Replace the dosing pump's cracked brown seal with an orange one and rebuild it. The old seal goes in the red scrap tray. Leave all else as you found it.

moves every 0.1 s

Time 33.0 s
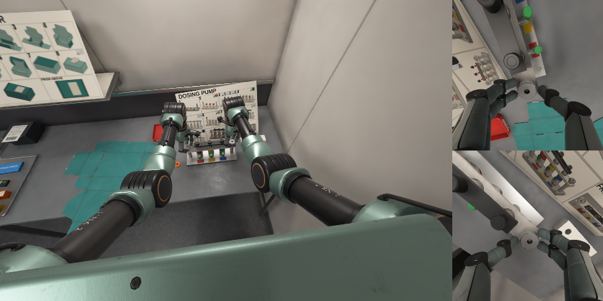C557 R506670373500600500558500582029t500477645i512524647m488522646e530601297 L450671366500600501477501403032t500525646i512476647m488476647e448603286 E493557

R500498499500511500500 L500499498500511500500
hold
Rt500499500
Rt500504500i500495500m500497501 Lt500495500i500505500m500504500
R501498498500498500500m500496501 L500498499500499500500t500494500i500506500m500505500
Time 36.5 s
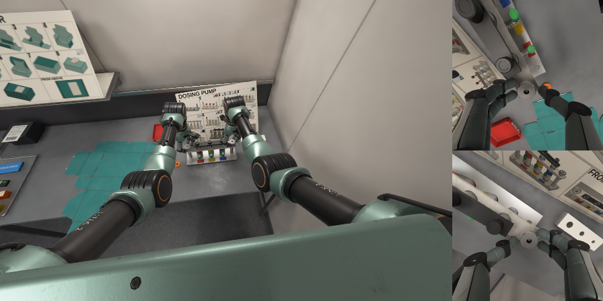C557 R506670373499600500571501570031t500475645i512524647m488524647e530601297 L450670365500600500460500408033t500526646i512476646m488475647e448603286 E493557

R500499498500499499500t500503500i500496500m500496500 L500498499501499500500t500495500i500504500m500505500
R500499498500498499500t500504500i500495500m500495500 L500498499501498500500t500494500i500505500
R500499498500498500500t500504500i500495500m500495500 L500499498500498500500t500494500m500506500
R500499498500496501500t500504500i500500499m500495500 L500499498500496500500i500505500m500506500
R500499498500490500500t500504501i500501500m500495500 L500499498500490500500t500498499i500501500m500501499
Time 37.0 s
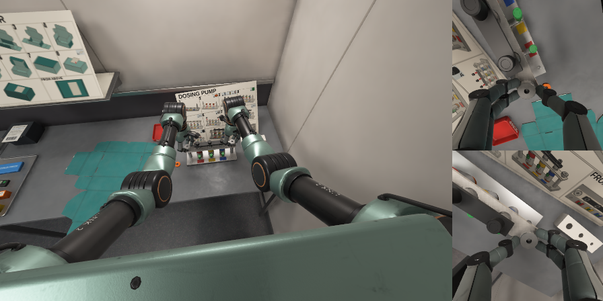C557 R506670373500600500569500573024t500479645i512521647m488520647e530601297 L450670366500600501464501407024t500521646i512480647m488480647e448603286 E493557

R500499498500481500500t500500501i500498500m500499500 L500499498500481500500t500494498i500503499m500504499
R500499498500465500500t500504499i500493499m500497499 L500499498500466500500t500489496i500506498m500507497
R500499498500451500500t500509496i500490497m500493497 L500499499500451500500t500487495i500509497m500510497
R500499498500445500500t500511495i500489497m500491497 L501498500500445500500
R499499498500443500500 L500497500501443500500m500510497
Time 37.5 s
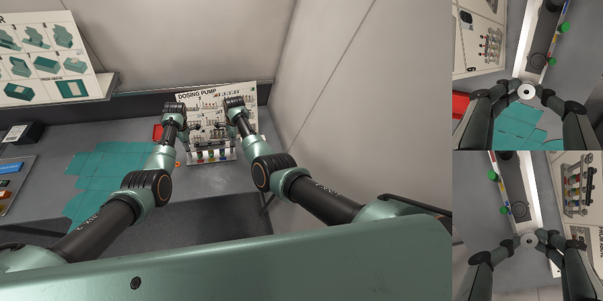C557 R506670373500600500494500600021t500481645i512520647m488518647e530601297 L450670365499600500543500410021t500519645i512481646m488481647e448602286 E493557

R499499498500443500500 L500497500501443500500
R499498497500447501500i500490497 L500498499501446500500
R499498497500465501500m500492497 L500498499501465500500
R498499497499488500500 L500497499500489500500
hold
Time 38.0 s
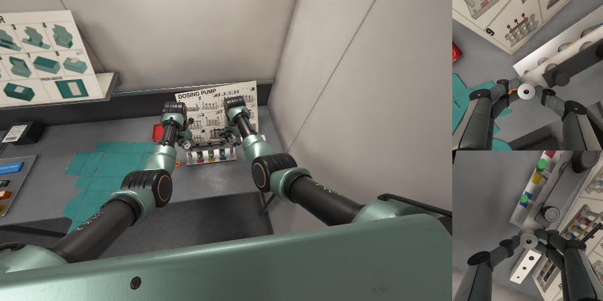C557 R506670373500600500436500577021t500481645i512520647m488518646e530601297 L451670366499600500588501452021t500519645i512481646m488481647e448602286 E493557

hold
R500498498500500500500
hold
hold
hold
R500498498500500500500
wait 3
Ri500492497m500493498 L499498498m500509497
R499499497500501500500t500505498i500496499m500497499 Lt500494498i500504499m500504499
R499499496500505500500t500499500i500501500m500501500 L499498498500503500500t500501500i500499500m500499500
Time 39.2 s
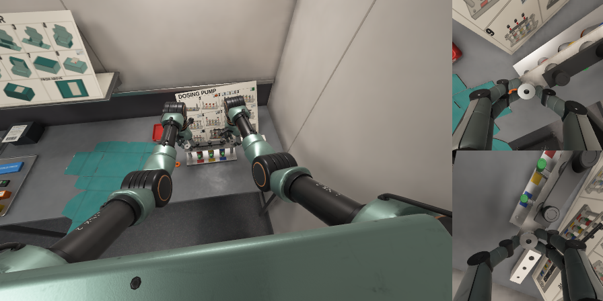C557 R506670374500600500437500578022t500480645i512520646m488518646e530601297 L451670366499600500587501451022t500520645i512481646m488481647e448602286 E493557

R499499495500514500500t500498500i500502500m500502500 L499498498500513500500t500502500i500498500m500498500
R499499496500524500500t500497500i500503500m500502500 L499498498500525500500t500502500i500497500m500497500
R499499497500539500500t500496500i500503500m500502500 L499499497500539500500t500503500i500496500m500496500
R499499497500550500500t500497500 L500500497500550500500i500497500
R500498498500555500500t500499500m500500499 L500500497500555500500
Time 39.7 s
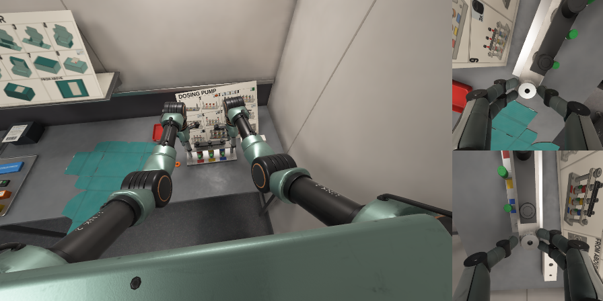C557 R506670373500600500499500600030t500476645i512524647m488523647e530601297 L450670366499600501538501408030t500524646i512477646m488477647e449603286 E493557

R500498498500556500500 L500499497500556500500
R500499499500556500500 L500499498500556500500t500501500
R499499499501550500500 L500499498500550500500i500499500
R500499499501531500500 L500498498500530500500
R500499498 L500499498500511500500
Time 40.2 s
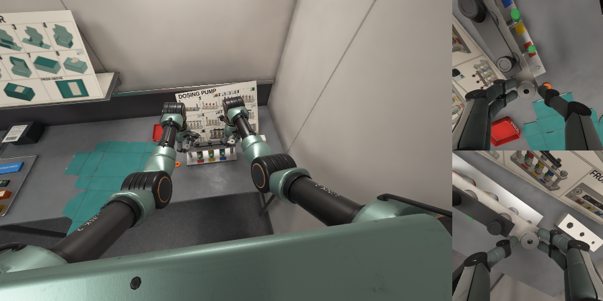C557 R506670373500600500571500570030t500476645i512524647m488523646e530601297 L450670365500600501460501408032t500525646i512476646m488476647e448603285 E493557

L500499498500502500500
R500498498500500500500
hold
Rt500503500i500496500m500497501 Lt500495500i500504500m500505500
R501499499500499500500t500504500i500495500 L500499499500499500500t500494500i500505500
R501499499500498500500i500499500m500496501 L500499499500498500500t500494500m500506500
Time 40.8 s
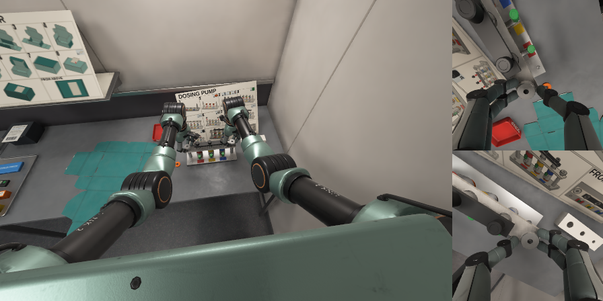C557 R506670373500600500571500570027t500478645i512523647m488521647e530601297 L450670365500600501460501408026t500522646i512478646m488479647e448603286 E493557

R500499498500497500500t500504501m500501500 L500498499500497500500t500494500i500505500m500506500
R500499498500496500500t500504501 L500498498500496500500t500499499i500505500m500501499
R500499498500490500500t500501499i500497499m500497499 L500498498500490500500t500496499i500501500m500503499
R501499498500481500500t500503498i500493498m500492498 L500499499500481500500t500492497i500504498m500507497
R501499498500465500500t500505497i500491498m500491498 L500499499500465500500t500489496i500506497m500509497
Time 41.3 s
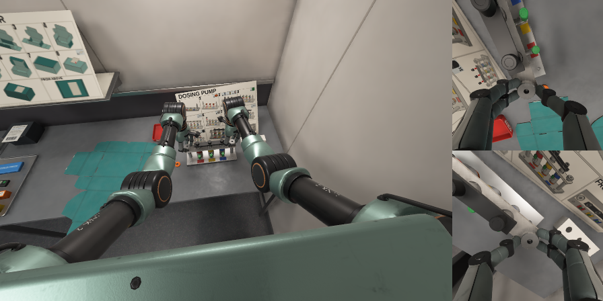C557 R506671373500600500558500581023t500481645i512522647m488520647e530601297 L450670365500600501477501403022t500520646i512481647m488480647e448603286 E493557

R500498499500452500500t500506498m500492498 L500498499500452500500i500506498
R500498499500447500500t500507497i500492498 L500498499500447500500
R499498499500445500500t500509496i500491497m500492497 L500498499501445500500
R499498498500443500500t500510496i500491497m500492497 L500498499501443500500i500506498
R498498498500445500500 L500498499500445500500t500489496i500507498m500509497
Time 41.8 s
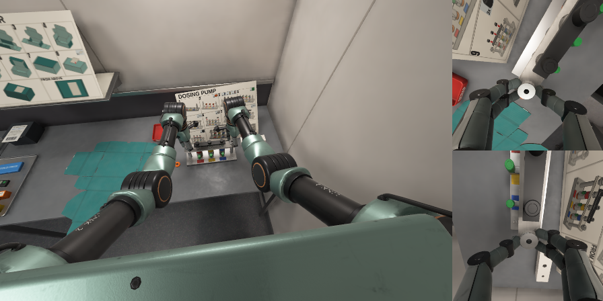C557 R506671373500600500466500594021t500481645i512521646m488518646e530601297 L450670365499600501567501426021t500519646i512481646m488481647e448603286 E493557

R498499498500463500500 L500498499500463500500t500488496m500510497
R498498497500486500500 Lt500487495i500508497m500511497
hold
L500498499500500500500
hold
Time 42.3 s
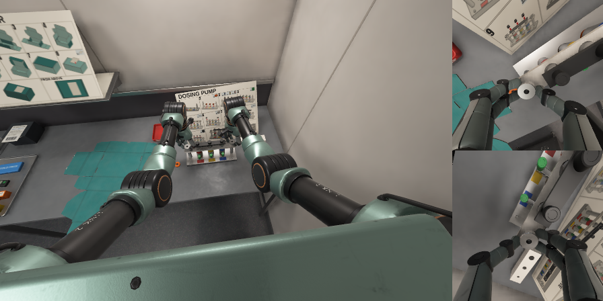C557 R506671373501600500436500577021t500481645i512520646m488518646e530601297 L451670366499600500588501452021t500519646i512482646m488481647e448602286 E493557

hold
R500498498500500500500
hold
hold
hold
R500498498
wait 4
R499498497500501500500t500505498i500496499m500496499 L499499498t500493498i500504499m500505499
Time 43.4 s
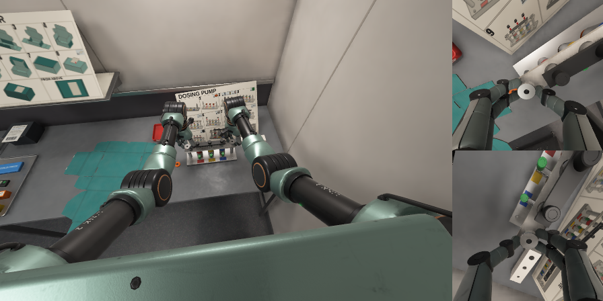C557 R506671374501600500437500577021t500481645i512520646m488518646e530601297 L451670366499600500588501452021t500519646i512482646m488481647e448602286 E493557

R498497496500504501500t500499500i500499500m500499500 L499499498501503500500t500501500i500501500m500501500
R498497496500513501500t500498500i500501500m500501500 L499499498500513500500t500502500i500498500m500498500
R498498497499524500500t500497500i500503500m500502500 L499500498500525500500t500502500i500497500m500497500
R498498497500539500500m500502500 L499500497500539500500t500503500i500496500m500496500
R499498497500550500500m500501499 L499499496500550500500t500503500m500496500
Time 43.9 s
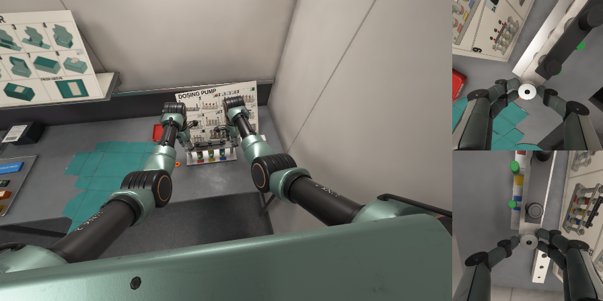C557 R506670373500600500478500598028t500478645i512523646m488522647e530601297 L450670366499600501557501418028t500524646i512478646m488478647e448603286 E493557

R500499497500555500500i500500499 L499499497500554500500
R500499499500557500500 L500499498500557500500
R500499499500556500500 L500499499500556500500i500499500
R500498499501551500500 L500499499500551500500
R500498499501531500500i500500501 L500499498500531500500i500499500
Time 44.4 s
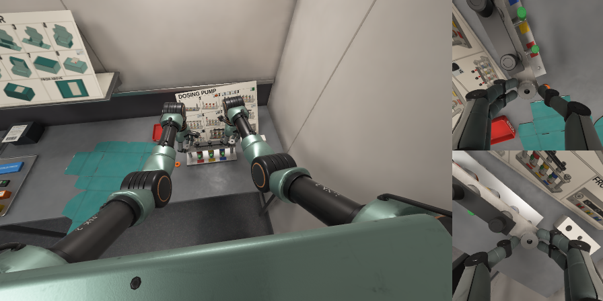C557 R506670373500600500569500573028t500478645i512523646m488522646e530601297 L450670366500600501463501407032t500525646i512477646m488476647e448603286 E493557

R500498499500510500500t500499500m500501500 L500498498500511500500
Rt500498501i500501501
R501499498500500500500
Rm500501501
Rt500499500
Rt500504500i500496500m500497501 L500499498t500495499i500504500m500505499
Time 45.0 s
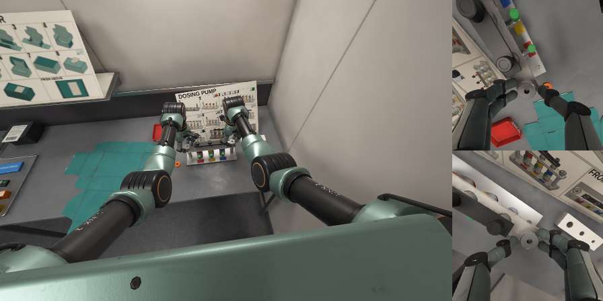C557 R506670373500600500572500570031t500476646i512524647m488524647e530601297 L450670366500600501459501409032t500525646i512476646m488476647e448603286 E493557

R500499498500499500500t500505500i500495500m500495500 L500499498500499501500t500494499i500505500m500506499
R500500498500498500500t500505500i500495500m500494500 L500499498500498501500t500494500m500506500
R500499498500498500500t500505500i500500499m500494500 L500498498500497500500t500495500i500501500m500505500
R500499498500496500500t500503500m500499500 L500498498500496500500t500498499i500502499m500502499
R500499497500490500500t500504498i500495498m500496498 L500499498500490500500t500493497i500505498m500505498
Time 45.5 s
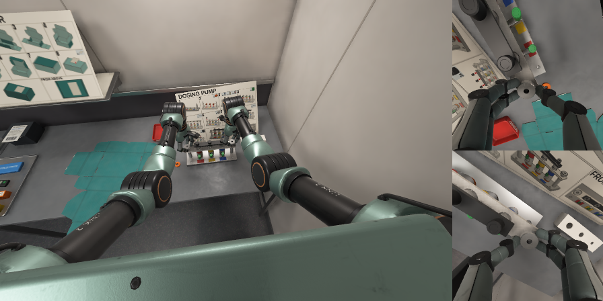C557 R506670373500600500570500572023t500480646i512522647m488520647e530601297 L450670365500600501463501407024t500520646i512479647m488480647e448603286 E493557

R500499498500481500500t500508497i500491498m500493497 L501498499500481500500t500489495i500509497m500508496
R500499498500465500500 L501498499500465500500i500509497m500509497
R501499498500451501500t500508497 L501497498501451500500t500489496i500509497
R501499498500444501500t500509497i500491498m500492498 L501497498501444500500i500509498
R501499498500443500500t500510496m500491497 L501498499501443500500
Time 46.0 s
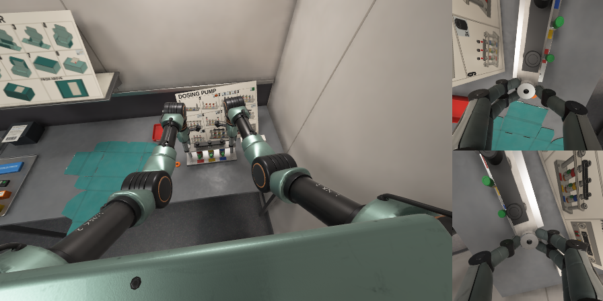C557 R506670373500600500505500600021t500482645i512520646m488519646e530601297 L450670365499600501533501406022t500519645i512480646m488481646e448603286 E493557

R500499498500443500500t500511496i500490497 L501498499501443500500
R500499498500445500500m500491497 L500498499501446500500
R500499498500467500500 L500498499500467500500
R500499498500487500500 L500498499500487500500
hold
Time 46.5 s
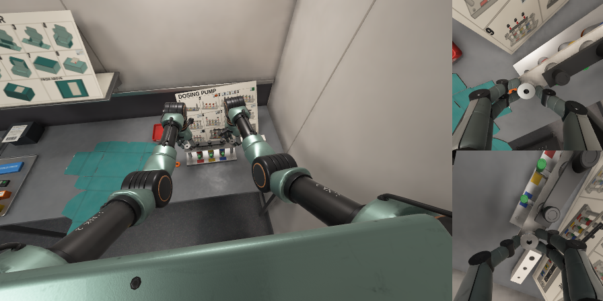C557 R506670373500600500436500577020t500482645i512520646m488519646e530601297 L451670365499600500588501452021t500519645i512481646m488481646e448603286 E493557

hold
R499499498500502500500t500508497i500493498m500493498 L499498499500501500500t500492497i500507498m500506498
R499498498500504500500t500503499i500498499m500498499 L499498499500504500500t500497499i500502499m500502499
R499498498500513500500t500499500i500501500m500501500 L499498499500513500500t500501500i500499500m500499500
R499498497500525500500t500498500i500502500m500502500 L500498499500524500500t500502500i500498500m500498500
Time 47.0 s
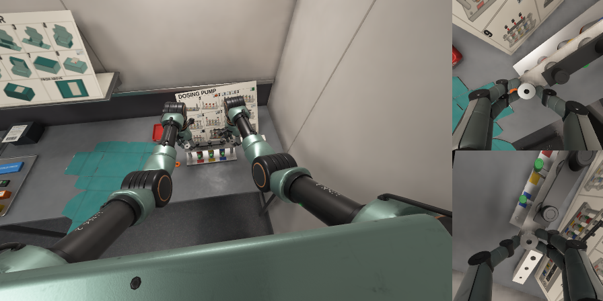C557 R506670373500600500443500582022t500480645i512520646m488520647e530601297 L451670366499600500583501444023t500521645i512480646m488481646e448602286 E493557

R499498497500540500500t500497500i500504500m500503500 L499498498500539500500t500503500i500496500m500496500
R499499498500550500500t500497500i500504500m500503500 L498499497500550500500
R500499498500555500500i500502500 L499499497500555500500m500498500
R500499499500556500500 L500499498500556500500t500501500
R500499499500556500500t500498500 L500499498499556500500t500501500m500499500
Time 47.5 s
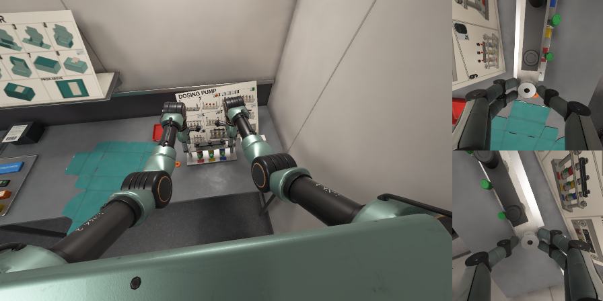C557 R506670373500600500531500595030t500477646i512524646m488524647e530601297 L450670366500600501507501400030t500524645i512476646m488477646e448603286 E493557

R500498500501550500500 L499499498499550500500t500501500
R500499499501531500500 L499498499500531500500t500501500
R500499498500511500500 L500498498500511500500
hold
hold
